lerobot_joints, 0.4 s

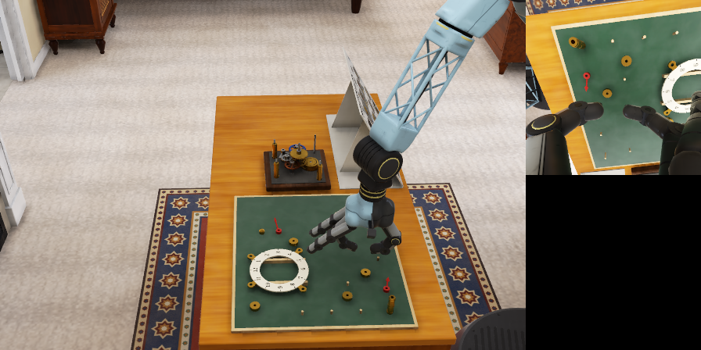R joints -13 39 13 114 -18 28 36, 606 240 112, 3 0 -100, 100 6 3, 29, tips 0 -27 158, 30 125 157, 0 25 160, -30 123 158. Torso joints 606. Camera 600 1388 1205, 17 -78 -61, -98 -21 -1
{"j1.pos": -13.3, "j2.pos": 39.1, "j3.pos": 12.8, "j4.pos": 113.7, "j5.pos": -18.1, "j6.pos": 28.0, "j7.pos": 35.6, "grip.pos": 19, "thumb_x.pos": 0.0, "thumb_y.pos": -27.3, "thumb_z.pos": 157.7, "index_x.pos": 30.3, "index_y.pos": 124.6, "index_z.pos": 156.8, "middle_x.pos": 0.0, "middle_y.pos": 25.0, "middle_z.pos": 159.7, "ring_x.pos": -30.3, "ring_y.pos": 123.4, "ring_z.pos": 158.3, "t1.pos": 605.7}

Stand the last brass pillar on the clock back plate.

{"j1.pos": -23.4, "j2.pos": 38.8, "j3.pos": 11.6, "j4.pos": 116.2, "j5.pos": -17.5, "j6.pos": 25.7, "j7.pos": 44.5, "grip.pos": 19, "thumb_x.pos": 0.0, "thumb_y.pos": -26.8, "thumb_z.pos": 157.7, "index_x.pos": 30.3, "index_y.pos": 124.1, "index_z.pos": 157.4, "middle_x.pos": 0.0, "middle_y.pos": 24.4, "middle_z.pos": 159.6, "ring_x.pos": -30.3, "ring_y.pos": 125.5, "ring_z.pos": 156.5, "t1.pos": 605.5}
